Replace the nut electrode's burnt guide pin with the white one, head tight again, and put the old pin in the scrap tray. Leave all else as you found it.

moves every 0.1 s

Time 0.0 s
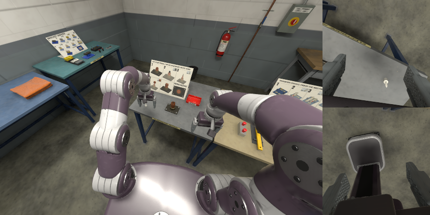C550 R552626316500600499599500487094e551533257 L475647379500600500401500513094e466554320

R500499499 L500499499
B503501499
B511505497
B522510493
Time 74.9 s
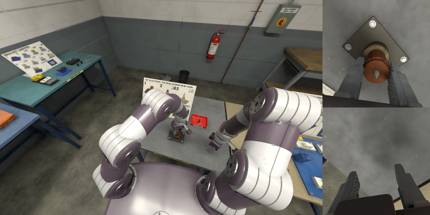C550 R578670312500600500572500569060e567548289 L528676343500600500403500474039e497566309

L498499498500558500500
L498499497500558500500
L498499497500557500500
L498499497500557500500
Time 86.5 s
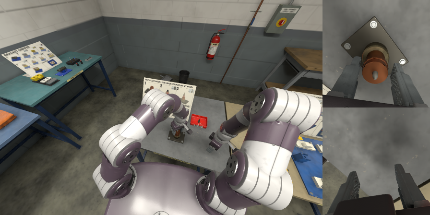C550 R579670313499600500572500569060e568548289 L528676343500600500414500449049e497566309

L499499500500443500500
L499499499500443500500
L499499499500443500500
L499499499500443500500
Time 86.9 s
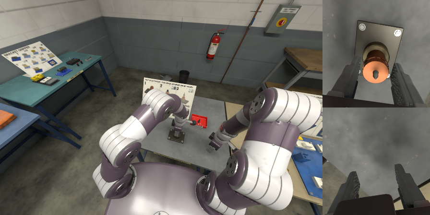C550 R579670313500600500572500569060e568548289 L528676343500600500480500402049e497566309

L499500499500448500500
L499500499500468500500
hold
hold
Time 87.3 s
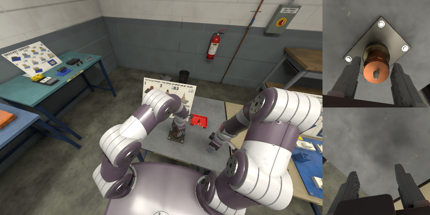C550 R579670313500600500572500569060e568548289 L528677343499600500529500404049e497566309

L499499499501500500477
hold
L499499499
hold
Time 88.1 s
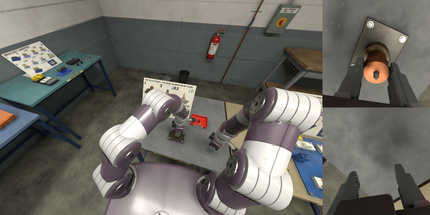C550 R579670312500600500572500569060e568548289 L528677343500600500484500401039e497566309

L499499499500557500500
L499499498500558500500
L499499498500557500500
L499499498500557500500
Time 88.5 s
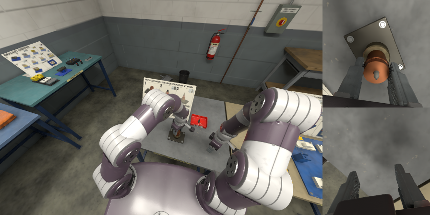C550 R578670312499600500572500569060e567548289 L528677343500600500416500446039e497566309

L499499498500557500500
L499499498500557500500
L498499498500557500500
L498499497500557500500
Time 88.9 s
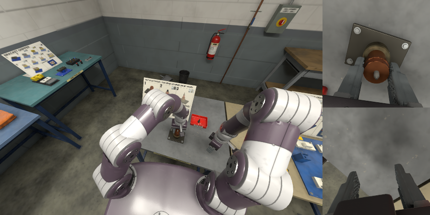C550 R578670312499600500572500569060e567548289 L528677343500600500403500526039e497566309

L498499497500555500500
L498499497500545500500
L497499498500534500500
L497499498499529500500
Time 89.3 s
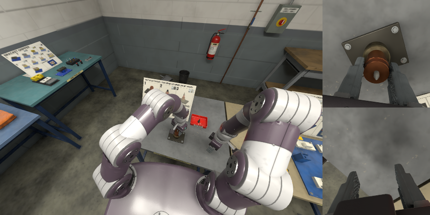C550 R578670312499600500572500569060e567548289 L528677343501600500436500577039e497566309

L497499498499529501500
L497499498500529501500
L497499498500529500500
L498499498500529500500
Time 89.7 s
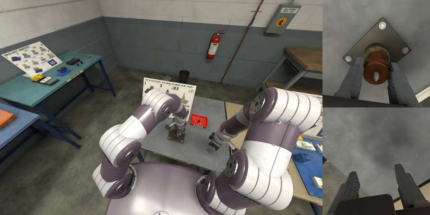C550 R578670313500600500572500569060e567548289 L528677343500600500473501596039e497566309

L499499499500529500500
L500499499500529500500
R500499499 L500499499500527500500
L500499499500521500500
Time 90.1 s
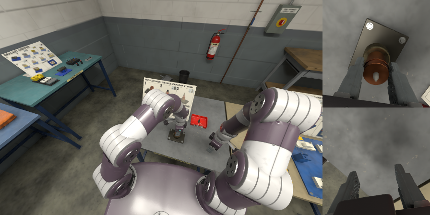C550 R579670312499600500572500569060e568548289 L528677343500600500510500599040e497566309

L499499499500497500500
hold
hold
hold
hold
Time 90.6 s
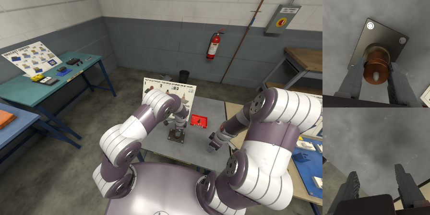C550 R579670313499600500572500569060e568548289 L528677343500600500504500600039e497566309

L499499499500505500500
L499499499500511500500
L499499499500516500500
L499499499500515500500
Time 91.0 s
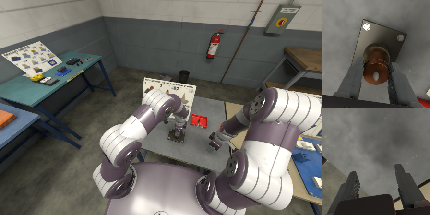C550 R579670313500600500572500569060e568548289 L528677343500600500518500598040e497566309

L499499499500510500500
hold
hold
L499499499500501499518
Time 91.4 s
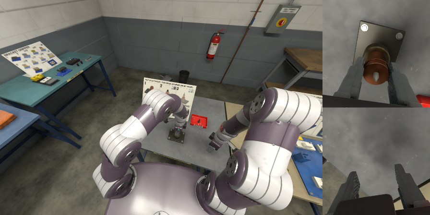C550 R579670313500600500572500569060e568548289 L528677343500600500523500597039e497566309

hold
L499499499500501500500
hold
L499497499
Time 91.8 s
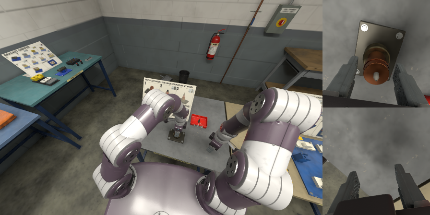C550 R579670313500600500572500569060e568548289 L528677343500600500524500597058e497566309

L499487499
L498476499
L492469497500499500500
L482469495500497500500
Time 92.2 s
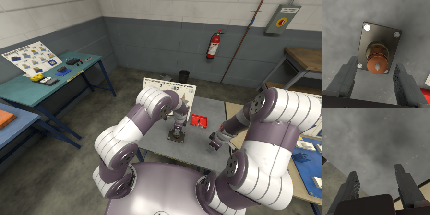C550 R579670313499600500572500569060e567548289 L526667342500600500524500597058e494561306

L468479492500493500500
L456491489499490500500
L450497487499489500500
L449499487500489500500
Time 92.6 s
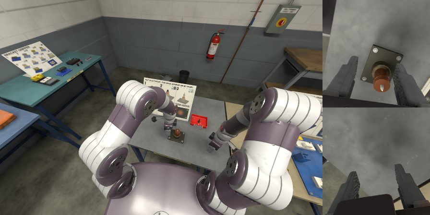C550 R579670313499600500572500569060e568548289 L509663338501600500510500600058e484553302

L451499487500490501500
L455499487500490501500
L464500489500492501500
L474500493500494501500
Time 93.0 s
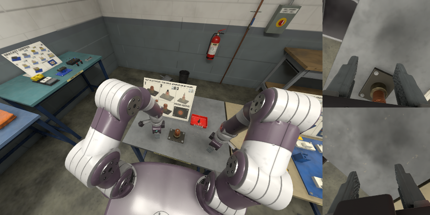C550 R579670313499600500572500569060e568548289 L492663334501600500497500600058e474548298

L485500496
hold
hold
hold
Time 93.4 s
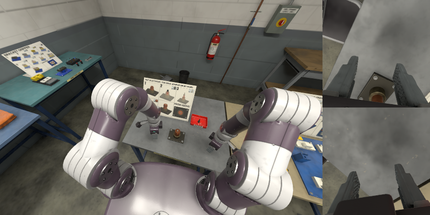C550 R579670313500600500572500569060e568548289 L490663333501600500496500600058e472548297

hold
hold
hold
hold
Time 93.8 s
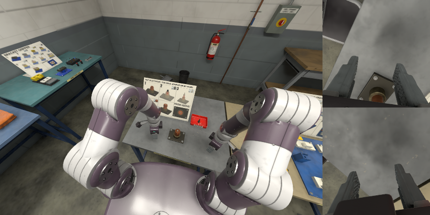C550 R579670313500600500572500569060e568548289 L490663333500600500496500600058e472548297

hold
hold
hold
hold
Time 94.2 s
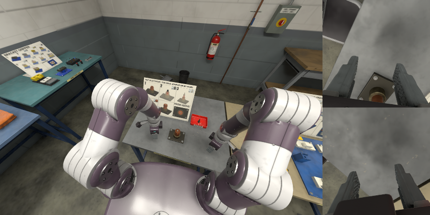C550 R579670313500600500572500569060e568548289 L490663333500600500496500600058e472548298

done
